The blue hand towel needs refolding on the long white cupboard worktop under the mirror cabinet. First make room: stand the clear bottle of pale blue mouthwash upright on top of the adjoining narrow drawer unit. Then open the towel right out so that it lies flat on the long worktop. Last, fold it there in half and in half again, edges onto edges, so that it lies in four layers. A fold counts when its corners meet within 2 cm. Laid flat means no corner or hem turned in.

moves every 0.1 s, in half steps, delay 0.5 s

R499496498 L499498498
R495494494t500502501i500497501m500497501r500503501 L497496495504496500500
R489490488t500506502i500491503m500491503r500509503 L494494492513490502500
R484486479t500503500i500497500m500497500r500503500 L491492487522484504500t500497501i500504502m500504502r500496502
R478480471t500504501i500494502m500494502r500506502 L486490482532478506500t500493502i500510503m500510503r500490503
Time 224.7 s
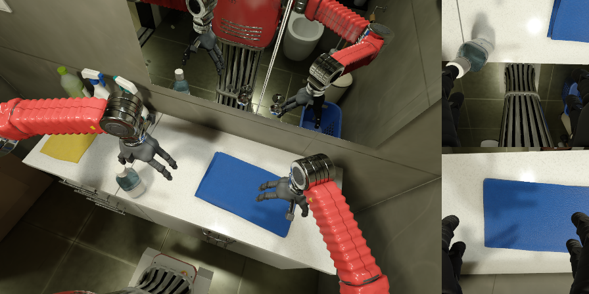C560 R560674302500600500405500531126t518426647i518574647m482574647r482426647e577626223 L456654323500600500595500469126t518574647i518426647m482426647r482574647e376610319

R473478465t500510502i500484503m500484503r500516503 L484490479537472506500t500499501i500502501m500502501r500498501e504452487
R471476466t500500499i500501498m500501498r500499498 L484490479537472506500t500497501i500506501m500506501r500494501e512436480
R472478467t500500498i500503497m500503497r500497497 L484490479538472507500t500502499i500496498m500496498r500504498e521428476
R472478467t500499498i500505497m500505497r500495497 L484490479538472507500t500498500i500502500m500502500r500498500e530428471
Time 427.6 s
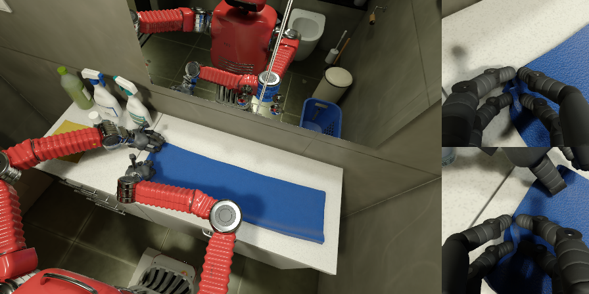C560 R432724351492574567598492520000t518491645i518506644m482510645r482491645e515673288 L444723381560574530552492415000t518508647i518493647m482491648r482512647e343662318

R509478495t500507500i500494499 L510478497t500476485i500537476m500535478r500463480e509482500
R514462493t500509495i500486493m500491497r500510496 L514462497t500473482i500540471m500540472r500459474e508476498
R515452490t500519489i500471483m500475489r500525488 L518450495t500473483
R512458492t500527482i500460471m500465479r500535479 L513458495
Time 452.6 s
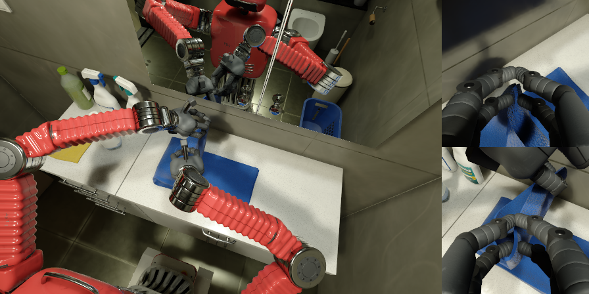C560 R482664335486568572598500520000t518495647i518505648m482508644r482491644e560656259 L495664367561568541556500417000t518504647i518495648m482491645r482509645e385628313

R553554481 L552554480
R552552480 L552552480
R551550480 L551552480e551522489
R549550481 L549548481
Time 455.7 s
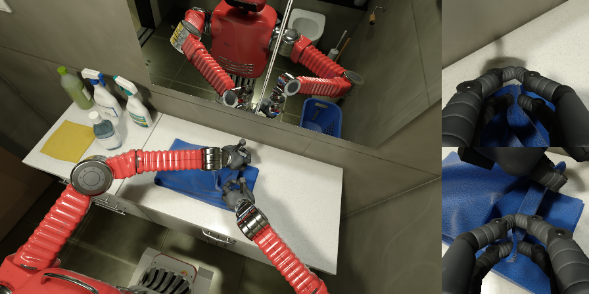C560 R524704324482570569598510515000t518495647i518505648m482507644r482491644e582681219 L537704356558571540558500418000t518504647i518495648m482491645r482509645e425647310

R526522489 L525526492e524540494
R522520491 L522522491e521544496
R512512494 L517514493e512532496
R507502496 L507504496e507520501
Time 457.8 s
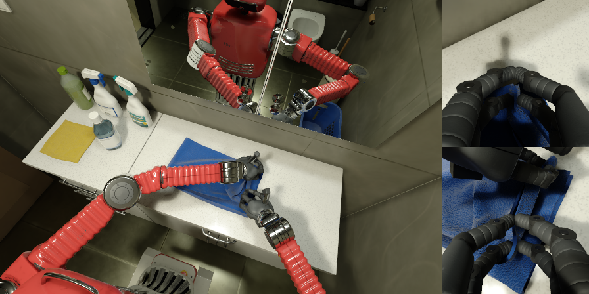C560 R540715319476569569597524510000t518492646i518507647m482509646r482490646e584682203 L551717352557571542560500420000t518504647i518495648m482491645r482509645e439663305

R503494496t500499500i500502500m500501500r500499500
R498488492502500495500t500496500i500505500m500504500r500496500
R493480486502500487500t500493500i500507500m500507500r500493500
R482470478501500477500t500490500i500510500m500510500r500490500
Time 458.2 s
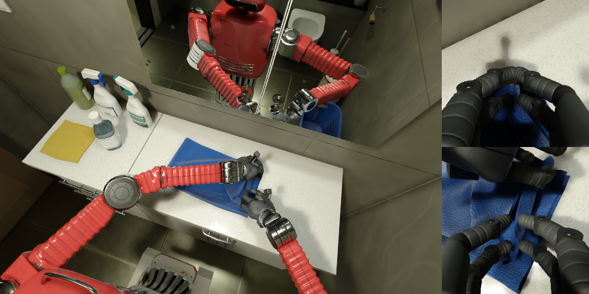C560 R541715319476569569597524510006t518489647i518511647m482512647r482488647e584682202 L551717352557571542560500420000t518504647i518495648m482491645r482509645e439663305

R472462472503500471500t501500500i500501500m500501500r500499500
R466460470504500473500t501500500i500501500m500501500r500499500
R466464470502500481500t500499500i500501500m500502500r500498500
R466470473501500488500t500493500i500506500m500507500r500493500
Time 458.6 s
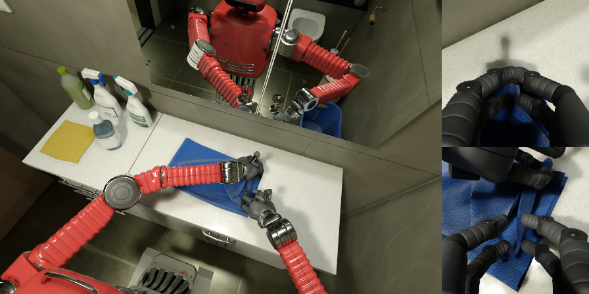C560 R541714318478569569597521510015t518485647i518516647m482515647r482485647e584682201 L551717352557571542560500420000t518504647i518495648m482491645r482509645e439663305

R467476476500500496500i500506500
R477484485t500496500
R489492492
hold
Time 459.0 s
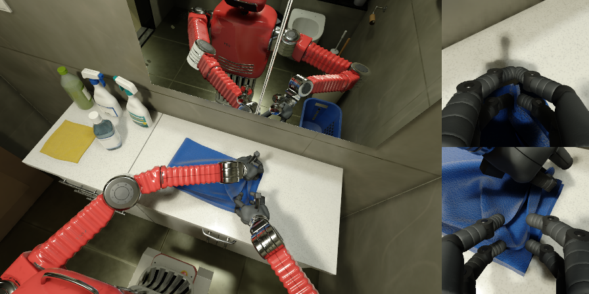C560 R536707313491570571599503510024t519480647i518520647m482520647r482480647e584680202 L551717352557571542560500420000t518504647i518495648m482491645r482509645e439663305

hold
hold
R502498499501492502500
R503500501503484501500t500501500i500499500m500499500r500501500
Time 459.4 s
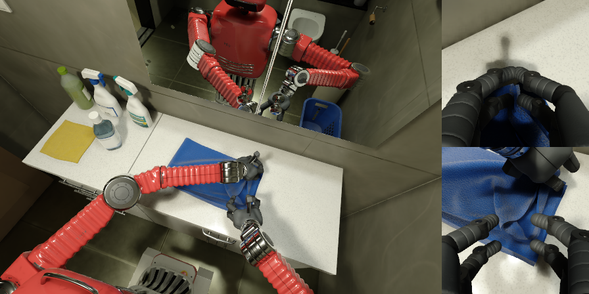C560 R531703309493571570600500510037t519474647i518526647m482526647r482474647e584679204 L551717352557571542560500420000t518504647i518495648m482491645r482509645e439663305

R504502503503474501500
R504504503504466503500t500502500i500498500m500498500r500502500
R506504503505462504500t500501500
R506504503506460503500t500502500i500498500m500498500r500502500
R506504503505460502500t500501500
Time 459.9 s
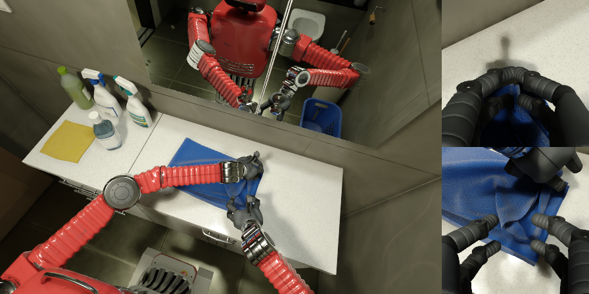C560 R531703309490570570599501514037t519473647i518527647m482527647r482473647e584679203 L551717352557571542560500420000t518504647i518495648m482491645r482509645e439663305

R506504503504462503500t500502500m500498500r500502500
R505504504505462504500t500501500i500499500r500501500
R505504504506460503500t500501500i500498500r500502500e501502511
R505504504505460502500t500501500r500501500
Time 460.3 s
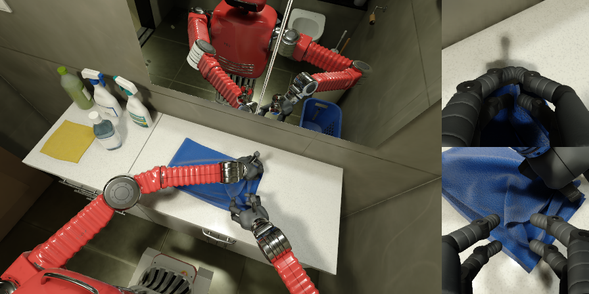C560 R531704310474569568594501534034t519475647i518525647m482525647r482475647e584679198 L551717352557571542560500420000t518504647i518495648m482491645r482509645e439663305

R505504504505462502500m500499500r500501500
R502504504504464503500t500501500i500499500r500501500
R504504503504468503500
R501500502503480501500
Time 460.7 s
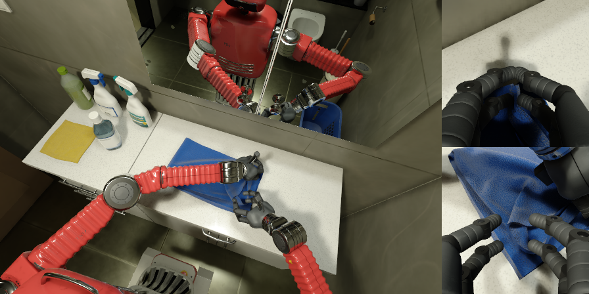C560 R532706311452565559579502562031t519477647i518524647m482523647r482477647e584681198 L551717352557571542560500420000t518504647i518495648m482491645r482509645e439663305

R500498500502492499500
hold
hold
hold
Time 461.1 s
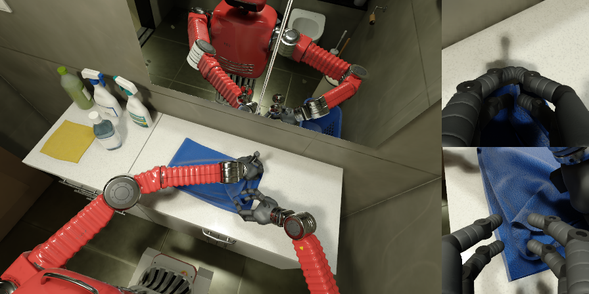C560 R532707311436562546559501581028t519478647i518522647m482522647r482478647e584682203 L551717352557571542560500420000t518504647i518495648m482491645r482509645e439663305

R494506501
R488514504
R483522507
R483526507
R487526505
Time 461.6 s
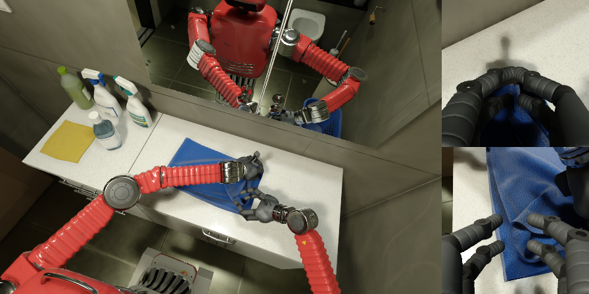C560 R533707312433562542554500584028t519478647i518522647m482522647r482478647e584683206 L551717352557571542560500420000t518504647i518495648m482491645r482509645e439663305

R492524502m500499500
R496516500t500501500i500499500r500501500
R497508499
R499502498
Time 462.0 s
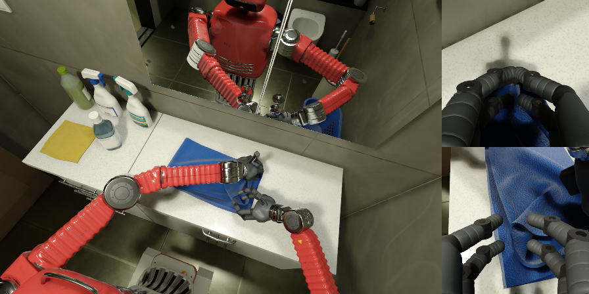C560 R530711313433562542554500584028t519478647i518522647m482522647r482478647e584684207 L551717352557571542560500420000t518504647i518495648m482491645r482509645e439663305

hold
Rt500502500i500499500m500497500r500502500
R500498500t500502499i500497499m500496499r500503499
Rt500507498i500490497m500489496r500511497
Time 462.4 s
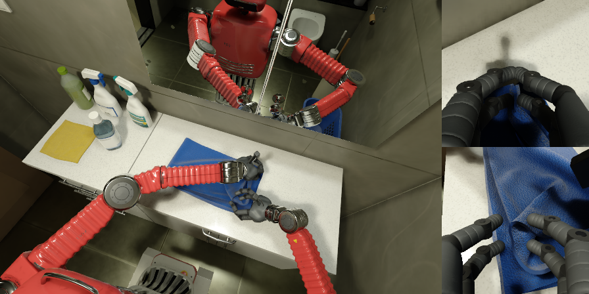C560 R529716314433562542554500584027t519478647i518522647m482522647r482479647e584686208 L551717352557571542560500420000t518504647i518495648m482491645r482509645e439663305

Rt499500500i500499500m500499500r500501500
Rt500504499i500494498m500494498r500506498
Rt500498502i500503502m500503502r500498502
R502496499t500501500i500499500m500499500r500501500
Rt500507497i500489496m500489496r500511496
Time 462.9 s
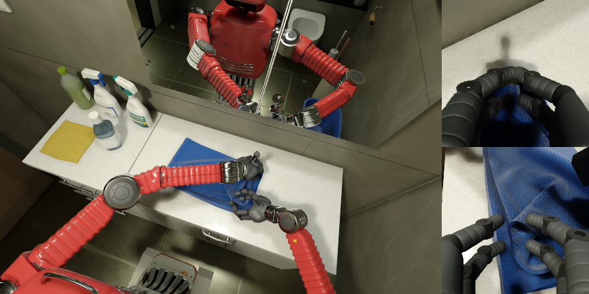C560 R529717314434562542554500584024t519481646i518520646m482519647r482481646e584686208 L551717352557571542560500420000t518504647i518495648m482491645r482509645e439663305

Rt500501500i500500501m500500501r500501500
Rt500505499i500494498m500494498r500506498
Rt500496502i500505503m500504502r500495503
Rt500498501i500502501m500501501r500498501
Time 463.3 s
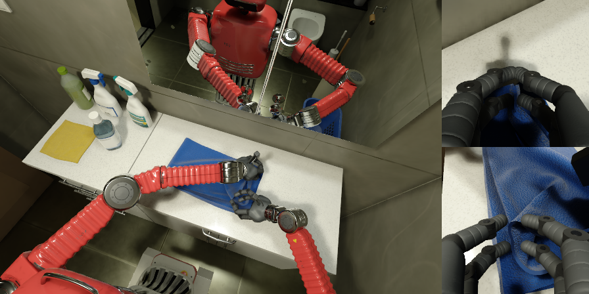C560 R529717314434562542554500584016t518483646i518515646m482515646r482485646e583686209 L551717352557571542560500420000t518504647i518495648m482491645r482509645e439663305

R500498500t500504499i500493498m500492498r500507498
Rt500500501i500501501m500501501r500499501
Rt500503500i500500501m500501501r500500501
Rt500503499i500496499m500494498r500505498
Rt500500501i500501501m500501501r500499501
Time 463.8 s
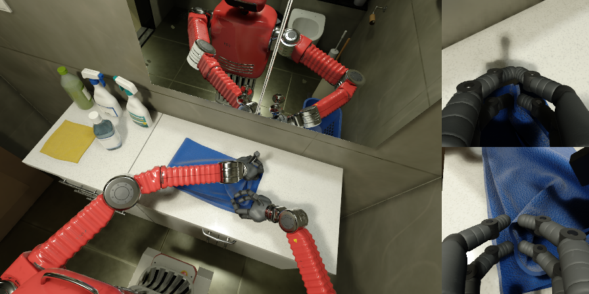C560 R529717314434562542554500584007t518487645i518511645m482510645r482490645e583686209 L551717352557571542560500420000t518504647i518495648m482491645r482509645e439663305

Rt500502500i500497499m500497499r500503499
R500496500t500509496i500488494m500486494r500514494
Rt500502501i500499501m500498501r500501501
Rt500502501i500500502m500502501r500497501
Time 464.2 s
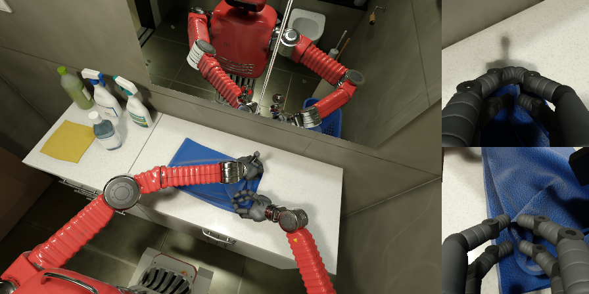C560 R529717314434562542554500584008t518487646i518511646m482511646r482489646e583686209 L551717352557571542560500420000t518504647i518495648m482491645r482509645e439663305

Ri500500503
Rt500505500i500497501r500499500
Rt500505500i500495500
Rt500505500i500494499
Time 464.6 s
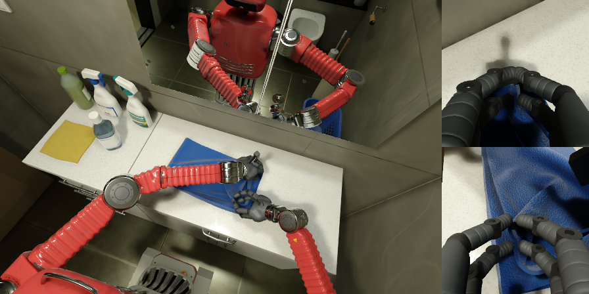C560 R529717314434562542554500584000t518492645i518506644m482509646r482491645e583686209 L551717352557571542560500420000t518504647i518495648m482491645r482509645e439663305

Rt500505499m500498500r500501500
Rt500513493i500481490m500484493r500516493
Rt500522487i500469480m500471484r500529484
R501494497t500527482i500461472m500465477r500535478
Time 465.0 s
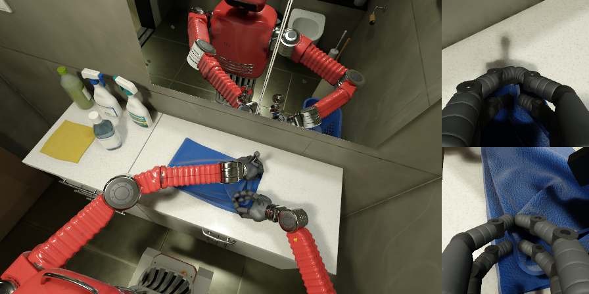C560 R529717314434562542554500584000t518493647i518507647m482510647r482489646e583686209 L551717352557571542560500420000t518504647i518495648m482491645r482509645e439663305

R502490495t500526483i500462473
R504478487
R506470481r500533479
R504470482m500466478
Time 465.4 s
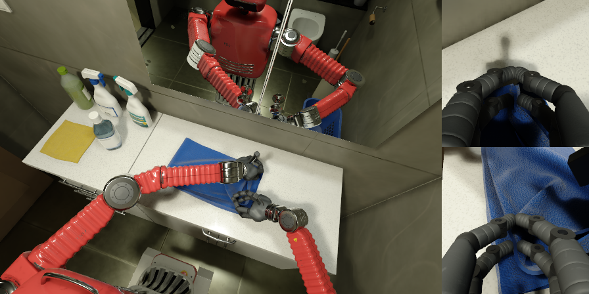C560 R529716314434562542554500584000t518495647i518506648m482508646r482491646e583686209 L551717352557571542560500420000t518504647i518495648m482491645r482509645e439663305

R503474485
R502484490
R500492496
R499496498
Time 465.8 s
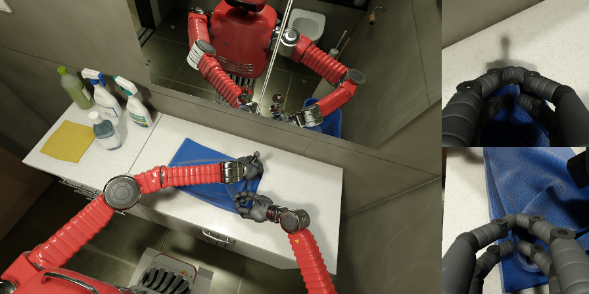C560 R530714313434562542554500584000t518496646i518506647m482507646r482492645e584686208 L551717352557571542560500420000t518504647i518495648m482491645r482509645e439663305

hold
hold
hold
Le495516507
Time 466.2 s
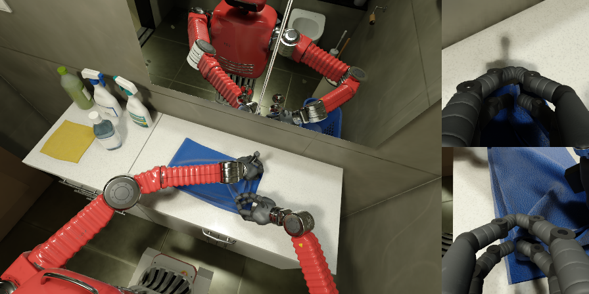C560 R531710310434562542554500584000t518496646i518506647m482507646r482492645e584684205 L551717352557571542560500420000t518504647i518495648m482491645r482509645e439663305

Le495528512
Le492530511
Le497528508
L501496497e499536507
Le498534505
R496494497 L496492502
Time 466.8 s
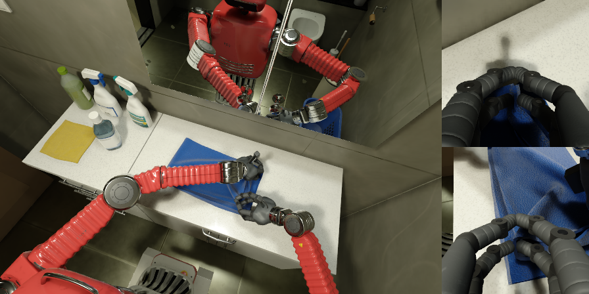C560 R531710310434562542554500584000t518496646i518506647m482507646r482492645e584684205 L551717352557571542560500420000t518504647i518495648m482491645r482509645e439664305

R494486497 L492480502502500499500
R487472496500498500500 L485464501503500496500
R481462494 L479450504503500496500
R477454494500496500500 L472438508503500496500
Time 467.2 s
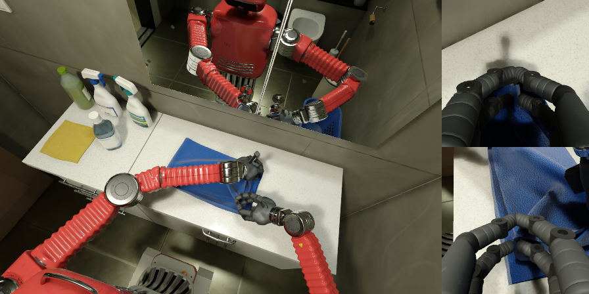C560 R531710310434562542554500584000t518496646i518506647m482507646r482492645e584684205 L551717351557571542560500420000t518504647i518495648m482491645r482509645e438670307

R476452492 L471434506503500496500
R472448494500496500500 L470432507503500496500
R471446497e499482516 L468432508503500496500
R468438503501498502500 L464428509504500495500e460470518
